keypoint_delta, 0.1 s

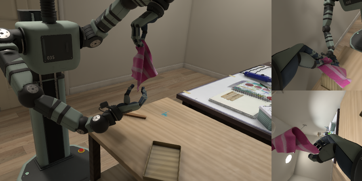R 24 334 805, 24 -70 67, 97 21 -13, 29, tips 12 19 104, 18 60 105, 3 60 105, -10 61 102. L 18 158 815, -1 100 0, 86 1 51, 0, tips 13 -29 105, 21 -39 105, 5 -43 106, -11 -38 102. Camera 544, 2 39 92, 100 -5 0

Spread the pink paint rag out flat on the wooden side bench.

R500500500508502499492498501t500504500i500494500m500495500r500495500 L500500500t502476490i495511495m499508496r500500500
